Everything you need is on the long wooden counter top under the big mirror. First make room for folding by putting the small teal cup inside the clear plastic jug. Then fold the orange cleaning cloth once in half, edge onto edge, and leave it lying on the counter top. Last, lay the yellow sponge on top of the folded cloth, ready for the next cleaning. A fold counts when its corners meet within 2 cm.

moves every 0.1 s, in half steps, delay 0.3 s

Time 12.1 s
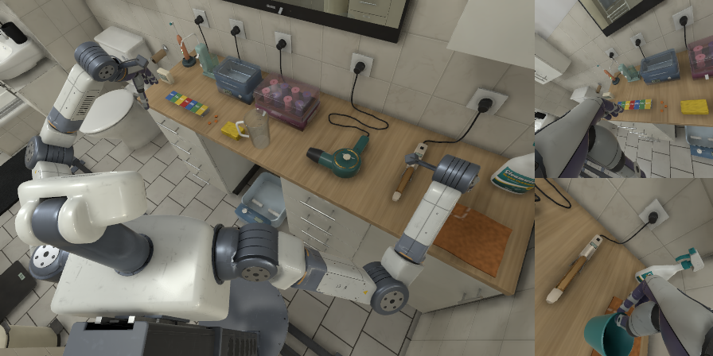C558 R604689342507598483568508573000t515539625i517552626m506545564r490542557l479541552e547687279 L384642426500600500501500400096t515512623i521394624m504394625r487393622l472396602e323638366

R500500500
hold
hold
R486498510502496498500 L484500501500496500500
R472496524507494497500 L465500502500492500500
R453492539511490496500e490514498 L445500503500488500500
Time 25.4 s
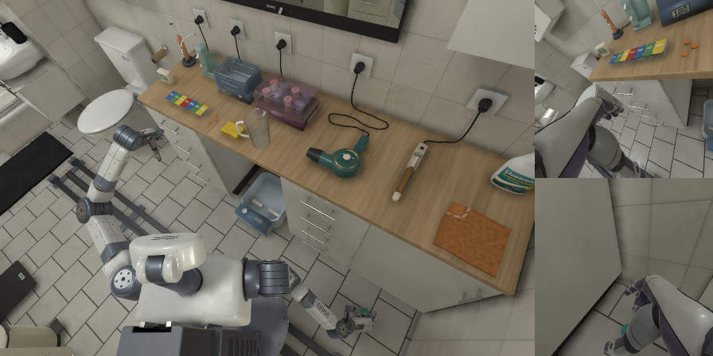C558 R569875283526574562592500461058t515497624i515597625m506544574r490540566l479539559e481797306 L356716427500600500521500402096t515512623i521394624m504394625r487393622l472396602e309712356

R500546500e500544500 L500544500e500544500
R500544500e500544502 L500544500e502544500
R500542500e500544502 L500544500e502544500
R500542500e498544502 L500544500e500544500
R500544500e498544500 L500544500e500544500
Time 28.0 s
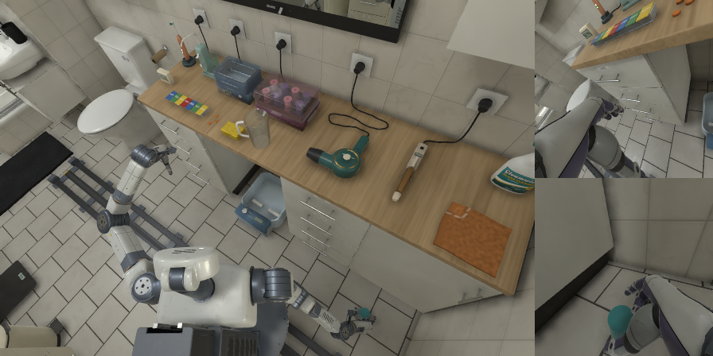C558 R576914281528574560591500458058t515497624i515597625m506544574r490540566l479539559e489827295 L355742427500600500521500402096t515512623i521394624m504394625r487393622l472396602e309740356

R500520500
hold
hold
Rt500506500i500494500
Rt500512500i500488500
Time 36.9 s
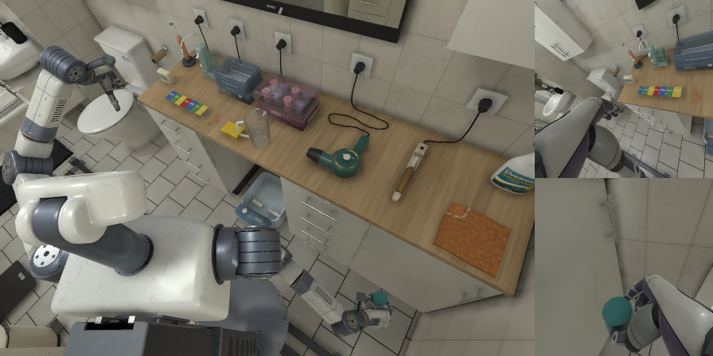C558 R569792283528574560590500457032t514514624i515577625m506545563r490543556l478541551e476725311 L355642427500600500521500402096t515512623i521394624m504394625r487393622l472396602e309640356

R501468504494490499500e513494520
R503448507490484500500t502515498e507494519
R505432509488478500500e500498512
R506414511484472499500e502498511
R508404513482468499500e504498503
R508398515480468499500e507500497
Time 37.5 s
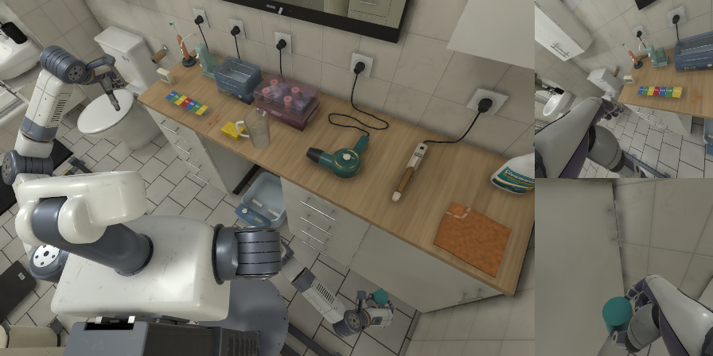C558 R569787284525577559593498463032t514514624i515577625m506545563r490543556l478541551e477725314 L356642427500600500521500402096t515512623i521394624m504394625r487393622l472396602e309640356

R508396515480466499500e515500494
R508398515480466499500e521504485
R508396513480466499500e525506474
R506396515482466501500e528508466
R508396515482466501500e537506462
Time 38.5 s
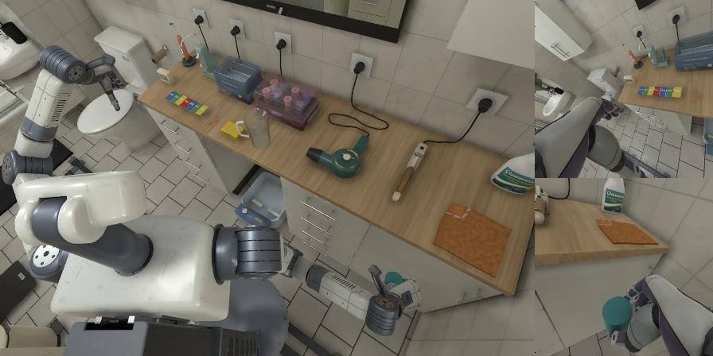C558 R571737290499594535598493520032t515514624i515577625m506545563r490543556l478541551e486725307 L356642427500600500521500402096t515512623i521394624m504394625r487393622l472396602e309640356

R515430541473474489500
R516438547474476487500
R516446549474476485500
R519452554474478484500t500515498
R519460556473480481500
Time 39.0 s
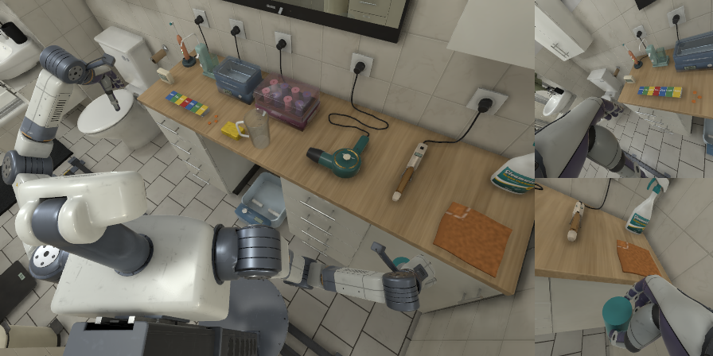C558 R574717298499599513590495544032t515514624i515577625m506545563r490543556l478541551e498725297 L356642427500600500521500402096t515512623i521394624m504394625r487393622l472396602e309640356

R521464558473482479500
R521470558473482477500
R522474561474484475500
R522478563474484475500
R522480563475486478500
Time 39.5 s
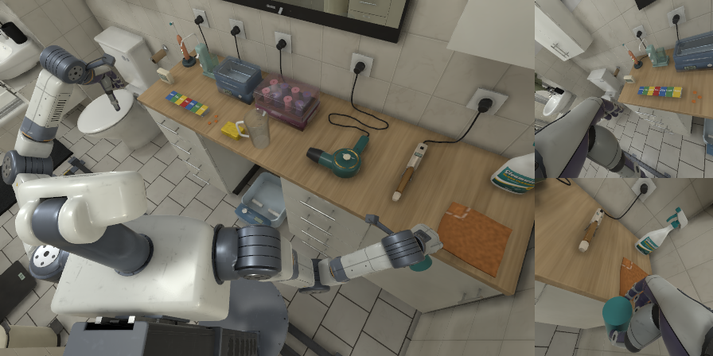C558 R580705310513599490579496561032t515514624i515577625m506545563r490543556l478541551e507722293 L356642427500600500521500402096t515512623i521394624m504394625r487393622l472396602e309640356

R522480563473484477500
R522484563474484475500
R524492563474486475500
R524506563478486476500
R525522559479488480500
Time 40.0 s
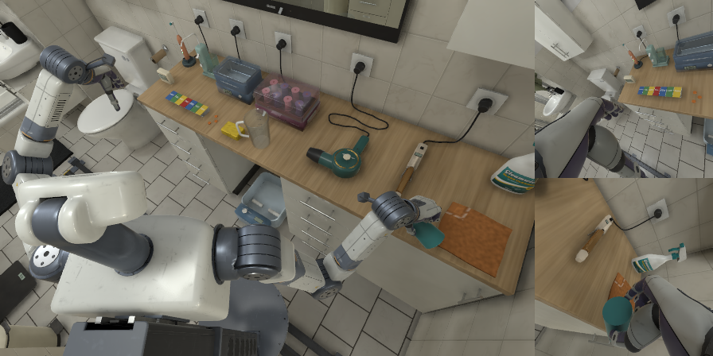C558 R586699325535589471569497572032t515514624i515577625m506545563r490543556l478541551e514719291 L356642427500600500521500402096t515512623i521394624m504394625r487393622l472396602e309640356

R524540549485490483500
R524554540490492486500
R519560532493494491500
R516556525495496493500
R510544516
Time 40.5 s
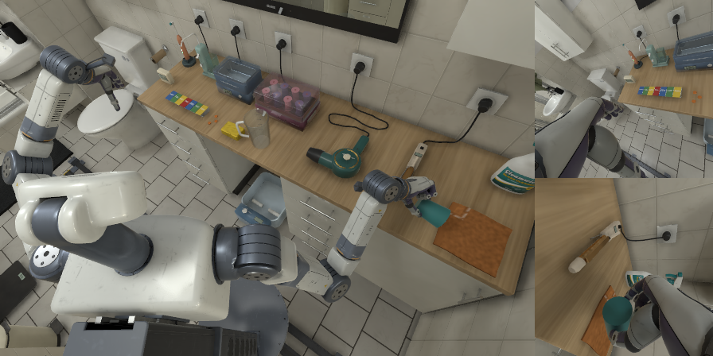C558 R593701340554573459560500580032t515514624i515577625m506545563r490543556l478541551e518717289 L356642427500600500521500402096t515512623i521394624m504394625r487393622l472396602e309640356

R505536507
R502530502
R502528502500498498500
R500526502
R500522500500500500500t500511499i502488498
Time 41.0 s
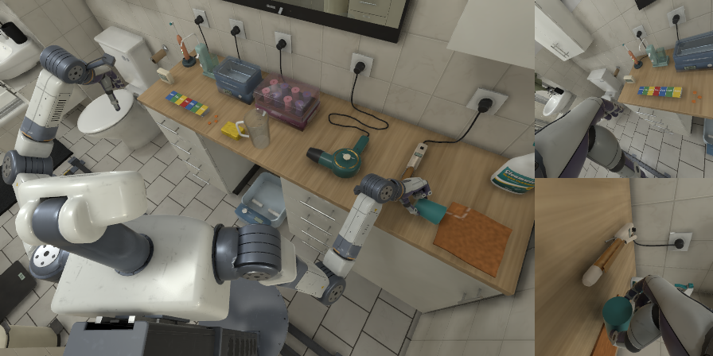C558 R597714345559569458558500582032t515514624i515577625m506545563r490543556l478541551e514719288 L356642427500600500521500402096t515512623i521394624m504394625r487393622l472396602e309640356

R500514500t500504500i501496500
Rt500499500i500501500
Rt500497500i499503500
Rt500495500i499505500
Rt500484500i500517500m500499505r500498504l500500503
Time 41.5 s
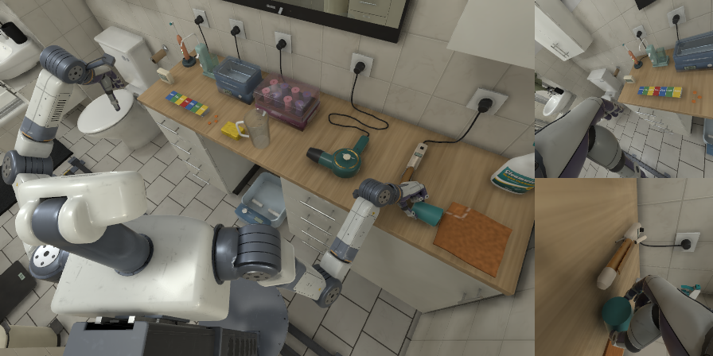C558 R597720346560568458558500582033t514513624i515577625m506545563r490543556l478541551e512720286 L356642427500600500521500402096t515512623i521394624m504394625r487393622l472396602e309640356

Rt500487500m500498507l500499503
Rm500499507r500498507l501498506
R500496500t501498500m500500506r500500504
R500480500503500505500r500500504l500500503
R502462498507500509500m500501503l500500502
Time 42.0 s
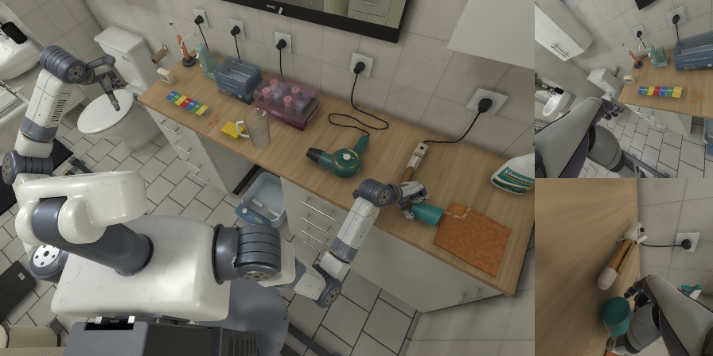C558 R597720346560568458558500582054t514500625i514593626m506543567r490541559l478541553e512720286 L355642427500600500521500402096t515512623i521394624m504394625r487393622l472396602e309640356

R504446499512500514500r500500502
R505442497515500521500m500500501
R507446495518500525500r500499501l500500501
R509458493519500530500r500499501
R512470492521500532500
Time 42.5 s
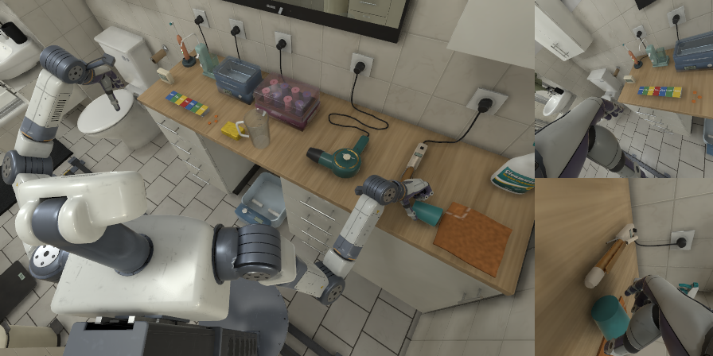C558 R597713346556573461558499582057t515497625i515596626m506544574r490541565l478539559e515718289 L355642427500600500521500402096t515512623i521394624m504394625r487393622l472396602e309640356

R512476492523500532500
R512482492525500535500
R512484492523500534500
R514488490523500532500
R514490490523500532500
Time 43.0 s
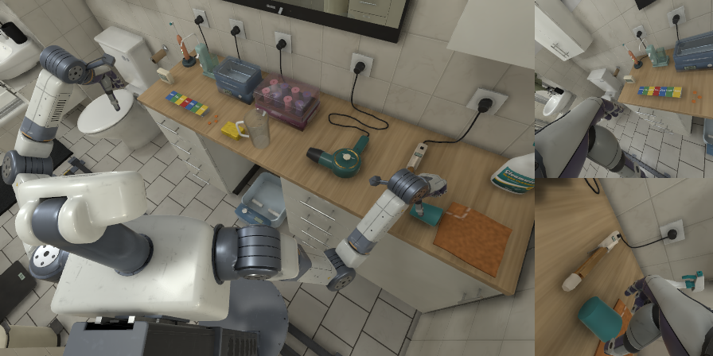C558 R598704345535591476558500582057t515497625i515596626m506543574r490540566l478539559e523713297 L356642427500600500521500402096t515512623i521394624m504394625r487393622l472396602e309640356

R514490490523500532500
R514490490523500532500
R514492490523500532500
R513492492523500532500
R513494492523500532500
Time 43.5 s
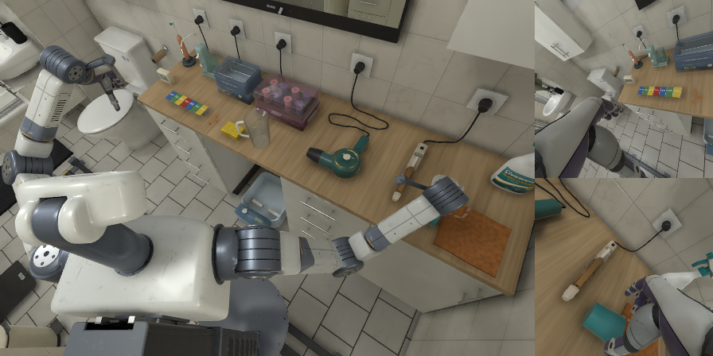C558 R601701343507600496557500582057t515497625i515596626m506543574r490540566l478539560e530707304 L356642427500600500521500402096t515512623i521394624m504394625r487393622l472396602e309640356

R512494490523500532500e526472504
R512494490523500532500e527474482
R514494490523502532500e528476466
R514496490521502532500e526478466
R512496492521500530500e523480471
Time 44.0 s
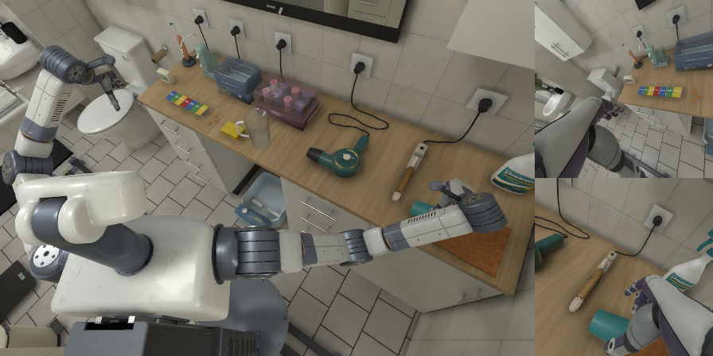C558 R603699342478596516557499582057t515497625i515596626m506543574r490540566l478539560e536700308 L355642427500600500521500402096t515512623i521394624m504394625r487393622l472396602e309640356

R509496493518500525500e519482473
R509498495515500521500e515486474
R507498495512500514500e510490479
R503500496509500510500
R500498498503500505500
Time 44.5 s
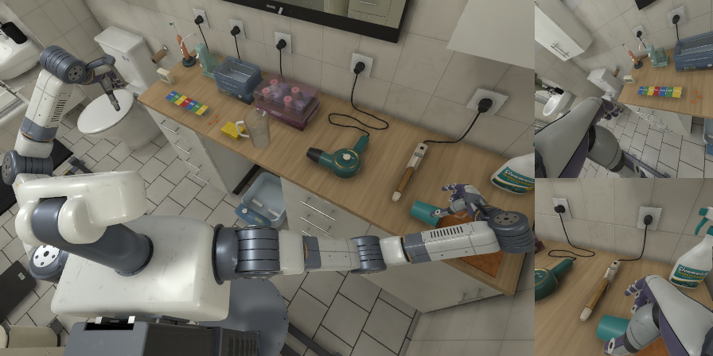C558 R605698340454582533557500582057t515498625i515596626m506543574r490540566l478539560e543695300 L356642427500600500521500402096t515512623i521394624m504394625r487393622l472396602e309640356

R500500500
hold
hold
R503516496500502500500e497506479
R505534493e493512468
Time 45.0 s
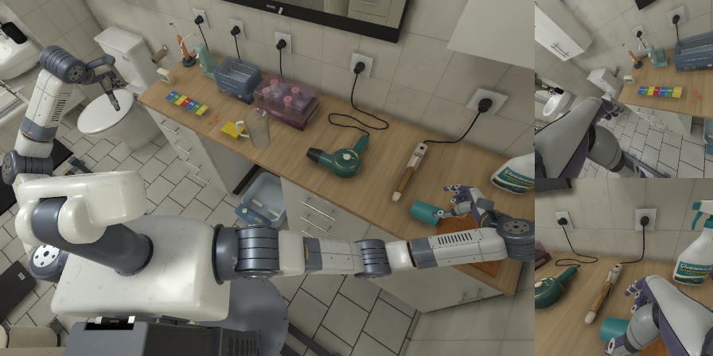C558 R605697340447577537557500582057t515498625i515596626m506543574r490540566l478539560e544693298 L355642427500600500521500402096t515512623i521394624m504394625r487393622l472396602e309639356

R506550491e491514472
R505554493500502500500
R505554495
R503550496500502500500
R502546498
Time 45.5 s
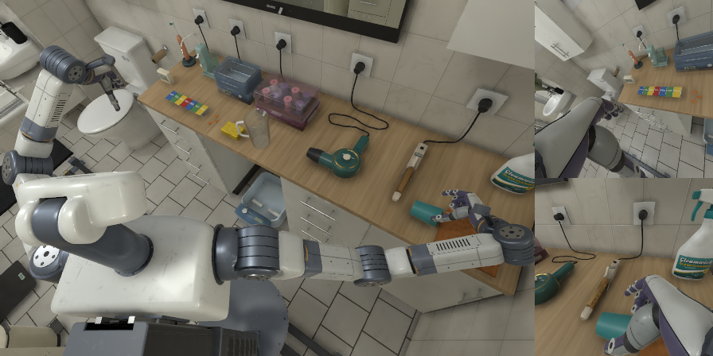C558 R606704338448576538558500581057t515498625i515596626m506543574r490540566l478539560e543694294 L356642427500600500521500402096t515512623i521394624m504394625r487393622l472396602e309640356

R500544498
R500540500
R500534500
R500520500
hold
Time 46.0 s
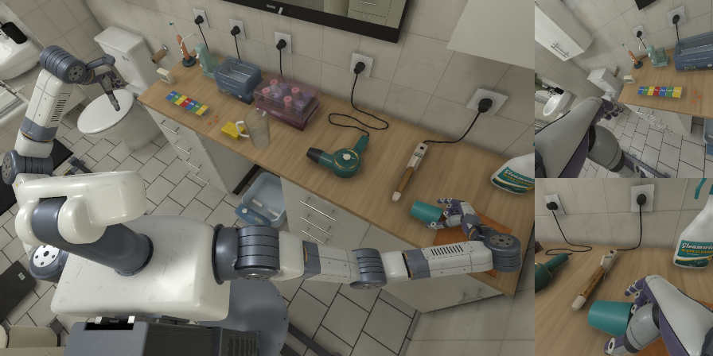C558 R607716338448576538559500581057t515498625i515596626m506543574r490540566l478539560e541697292 L356642427500600500521500402096t515512623i521394624m504394625r487393622l472396602e309640356

hold
Rt500505500i501495500
Rt500511500i501489500
Rt500511500i500489500
Rt500511500i500489500
Rt500505500i500495500
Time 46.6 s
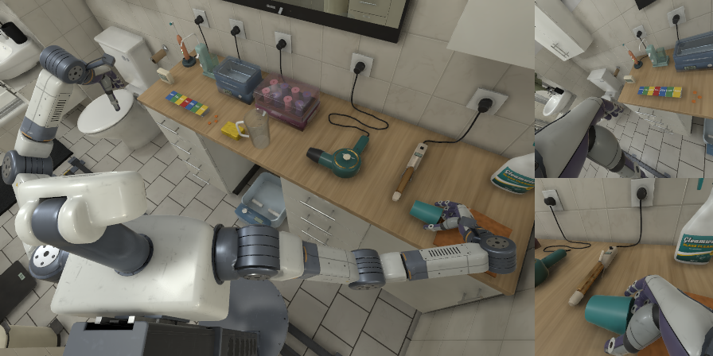C558 R607720338448576538559500581053t515500625i515593626m506543574r490540566l478539560e540698292 L355642427500600500521500402096t515512623i521394624m504394625r487393622l472396602e309640356

Ri500496500m500500499
Rt500508499i500491499m500500497r500500497l501500498
Rt500513499i501487499
Rm500500497r500500497l501500497
Rt500516498i501485498m500500497r500500497
R500496500m500500497r500500497l501500498
R500482500m500500497r500500497l500500498
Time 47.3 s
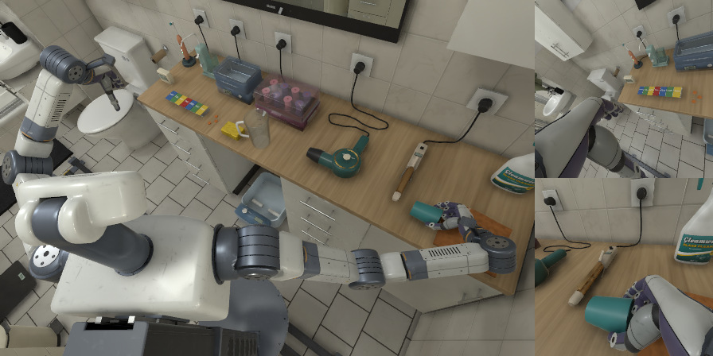C558 R607720338448576538559500581037t515510624i515582625m506544572r490540563l479539558e540698292 L356642427500600500521500402096t515512623i521394624m504394625r487393622l472396602e309640356

R500466500t501515499m500500497r500500497l500500498
R498454502495500493500
R495450503490502488500m500500497r500501498l500501498
R493458505483502481500
R493468507480502474500
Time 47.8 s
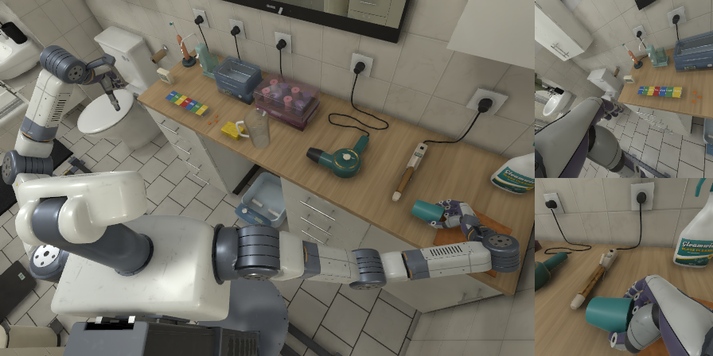C558 R607715338448577538559500581037t515511624i515582625m506544567r490540559l479540554e541698292 L356642427500600500521500402096t515512623i521394624m504394625r487393622l472396602e309640356

R491478507478500472500m500501498r499501499l500501498
R490484509476500472500
R490490509476502472500
R490490509477502470500r500501499
R490494509477502470500
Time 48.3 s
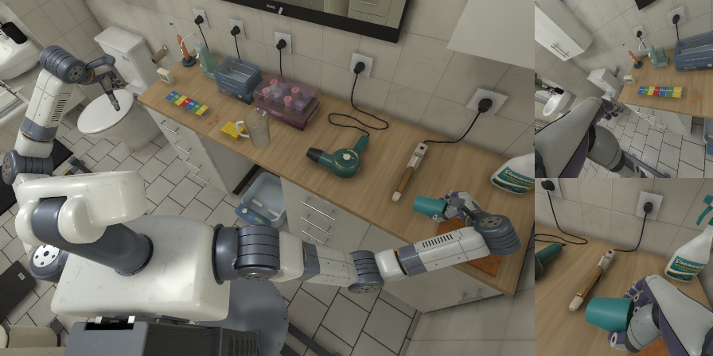C558 R606707339466591525560501580037t515510624i515582625m506544563r490541557l478541552e539700291 L355642427500600500521500402096t515512623i521394624m504394625r487393622l472396602e309639356

R490494509477502470500
R490496509477502470500
R488496508476502472500
R488498508474502471500
R490498509475502469500
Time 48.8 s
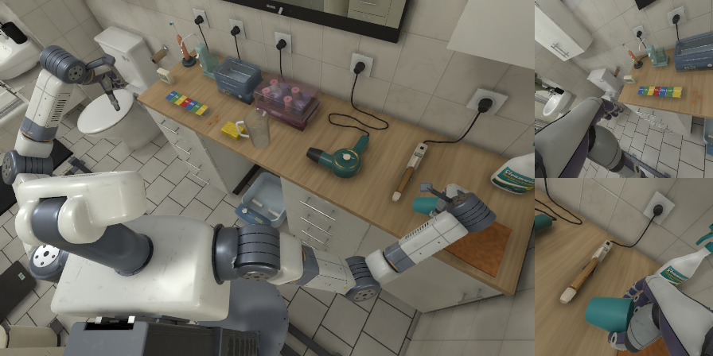C558 R604705340492600505562501578038t515510624i515582625m506545563r490542556l478541551e536703287 L356642427500600500521500402096t515512623i521394624m504394625r487393622l472396602e309639356

R490498509477500470500
R491498507477500470500
R491498507477502470500
R490498509475502469500
R490500509475502469500
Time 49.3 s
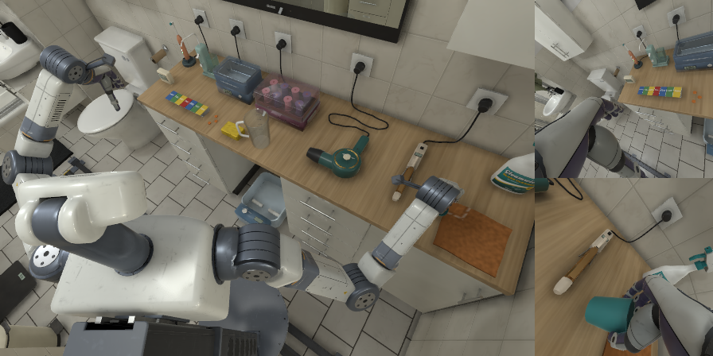C558 R603705341518597484563501577038t515510624i515582625m506545563r490542556l478541551e534704282 L356642427500600500521500402096t515512623i521394624m504394625r487393622l472396602e309639356

R490502509476502472500
R491508507478502472500
R493510507480502474500
R495514505481500479500
R495516505487500484500
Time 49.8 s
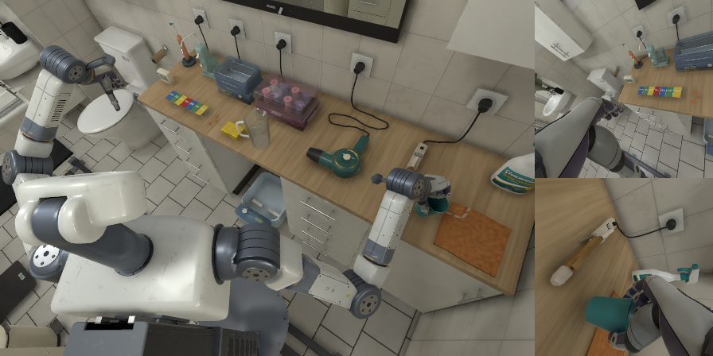C558 R601704342542583464565500576038t515510624i515582625m506545563r490542556l478541551e534703278 L356642427500600500521500402096t515512623i521394624m504394625r487393622l472396602e309639356

R497522504491500490500
R498528500
R500528498
R500526500500500500500t501512499i501489499r500501499
R500516500t500504500i500496500r500501500
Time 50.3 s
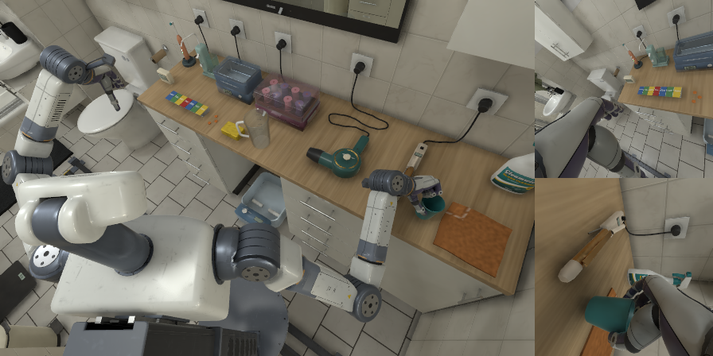C558 R601708343553571454566500576038t515510624i515582625m506545563r490542556l478541551e534703276 L356642427500600500521500402096t515512623i521394624m504394625r487393622l472396602e309639356

Rt500499500i500501500r500499500
Rt500497500i500503500r500499500
Rt500495500i500505500
Rt500488500i500513500m500499505r500500503l500500503
Rt500491500i500510500m500498507r500499504l500499503
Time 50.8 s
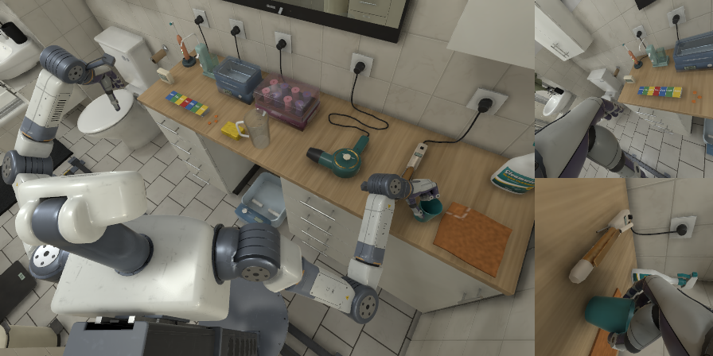C558 R601712343553571454566500575040t515509624i515583625m506545563r490542556l478541551e532704275 L356642427500600500521500402096t515512623i521394624m504394625r487393622l472396602e309639356

Rt500495500i500505500m500499508r500499507l501498506
R500496500m500500506l500499503
R498482502t500501500m500501504r500500504l500500503
R495464505r500500502l500500502
R493448507m500500501r500500502
